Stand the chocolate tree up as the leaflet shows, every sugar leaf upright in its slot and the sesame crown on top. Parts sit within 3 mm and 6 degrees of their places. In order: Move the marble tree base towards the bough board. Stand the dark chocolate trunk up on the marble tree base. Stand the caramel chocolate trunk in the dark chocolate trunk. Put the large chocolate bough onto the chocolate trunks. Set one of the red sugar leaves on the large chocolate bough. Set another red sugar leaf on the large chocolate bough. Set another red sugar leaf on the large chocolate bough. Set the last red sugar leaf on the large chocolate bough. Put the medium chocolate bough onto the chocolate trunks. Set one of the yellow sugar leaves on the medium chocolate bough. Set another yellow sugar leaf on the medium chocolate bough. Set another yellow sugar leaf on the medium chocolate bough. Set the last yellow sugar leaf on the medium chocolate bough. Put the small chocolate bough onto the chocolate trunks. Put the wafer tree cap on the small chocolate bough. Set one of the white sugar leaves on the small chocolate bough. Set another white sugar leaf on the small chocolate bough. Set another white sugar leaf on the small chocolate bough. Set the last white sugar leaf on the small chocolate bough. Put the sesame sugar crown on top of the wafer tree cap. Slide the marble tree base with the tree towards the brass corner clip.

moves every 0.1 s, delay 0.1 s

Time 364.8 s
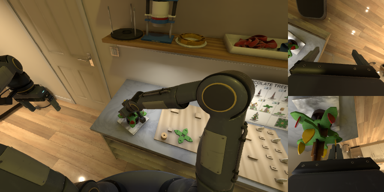C545 R472641357457582537436501423002e548545298 L385610336500600500400500497110e422540269

hold
R501500499500500500512
hold
hold
R501499499
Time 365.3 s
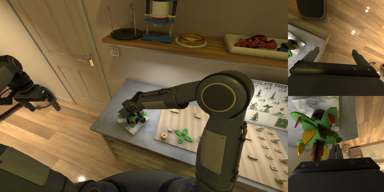C545 R472641357457582537436501423003e547545298 L385610336500600500400500497110e422540269

hold
hold
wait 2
R501493499
R501486499
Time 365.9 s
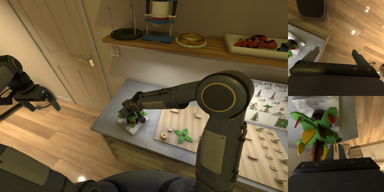C545 R472641357457582537436501423014e548544298 L385610336500600500400500497110e422540269

R502477497
R504471495
R510473489
R516480483
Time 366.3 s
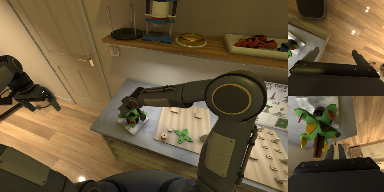C545 R473631355457582537436501423014e554542293 L385610336500600500400500497110e422540269

R515487484
R510492489
R505496494
hold
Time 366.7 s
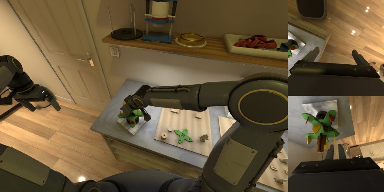C545 R478626350457582537436501423014e559540288 L384610336500600500400500497110e422540269

hold
hold
R509501499499501500500
R519504498498503499500
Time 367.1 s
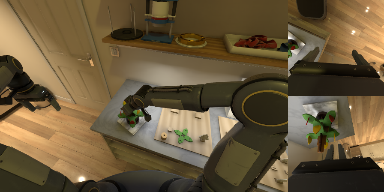C545 R479626350457583536436500423014e560540287 L385610336500600500400500497110e422540269

R530507495496506498500
R537509493494508497500
R541511493493509496500
R541511494493509496540
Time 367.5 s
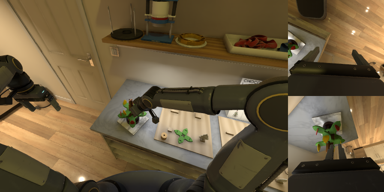C545 R493630348464587534428497431014e565539284 L384610336500600500400500497110e422540269

R542512495493509496540
R541512494494508497540
R543511494494509497540
R543510493493509496540
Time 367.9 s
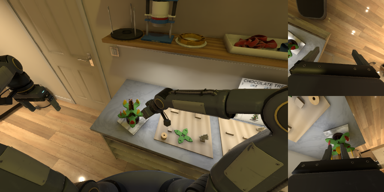C545 R511635346473591530419495441041e571539279 L384610336500600500400500497110e422540269

R541512492493509496540
R540514493493509496534
R540517494493510496500
R540519494492510496500
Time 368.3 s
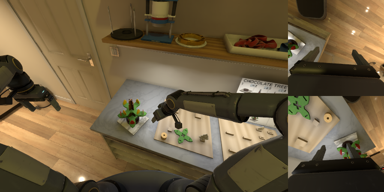C545 R528641344481596523412494453084e574539277 L384610336500600500400500497110e422540269

R538520494492510496500
R537520494493510495500
R536519494493510495500
R538519493492510496500
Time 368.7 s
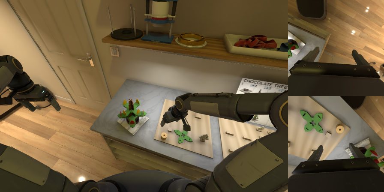C545 R543650341490599514406495467088e575540280 L384610336500600500400500497110e422540269

R538519493492510496500
R537519493493510496500
R537519493493510496500
R535521494493509496500
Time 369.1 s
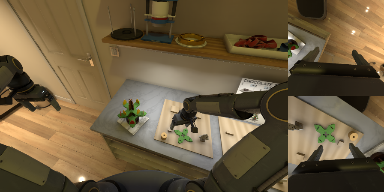C545 R559659339497600504402498482088e576542286 L384610336500600500400500497110e422540269

R525527495496506497500
R515533496
R507527498
R504518498
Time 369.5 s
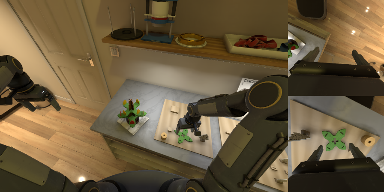C545 R567671337500600500401500488088e576546295 L384610336500600500400500497110e422540269

R502508499
hold
hold
hold
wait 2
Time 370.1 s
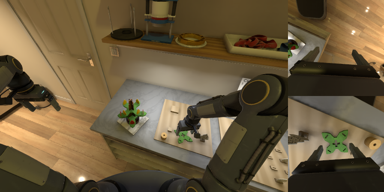C545 R567673337500600500401500487088e576547297 L384610336500600500400500497110e422540269

R499499500
hold
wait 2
R500501499500500500497
R500502499500500500508
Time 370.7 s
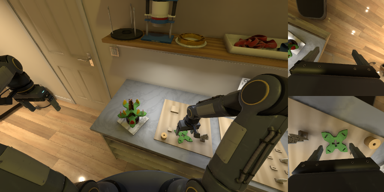C545 R567673338500600500401500487088e575547297 L384610336500600500400500497110e422540269

R501503499
R501504498500499500500
R500505498
R500505499499499499497
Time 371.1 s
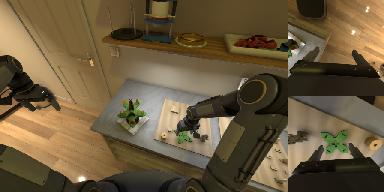C545 R567675337500600500401500487086e575548299 L384610336500600500400500497110e422540269

R500505499
R500506499
R501506499500500500508
R501505499500500500497
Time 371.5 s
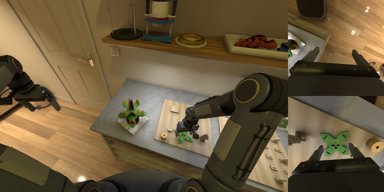C545 R567677337501600499401501486083e575550301 L384610336500600500400500497110e422540269

R501505499
R500505499
R500504499
R501503499
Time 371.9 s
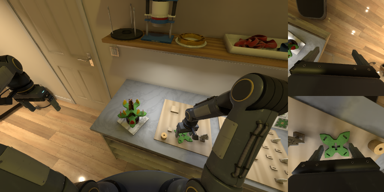C545 R567680337501600499401501486080e574551303 L384610336500600500400500497110e422540269

hold
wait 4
R500500499500500500497
hold
hold
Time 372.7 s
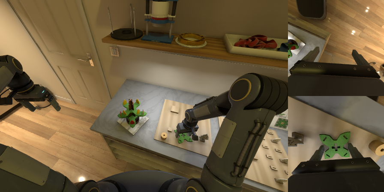C545 R567680337501600499401501486080e574551304 L384610336500600500400500497110e422540269

hold
R500500499501500500497
hold
hold
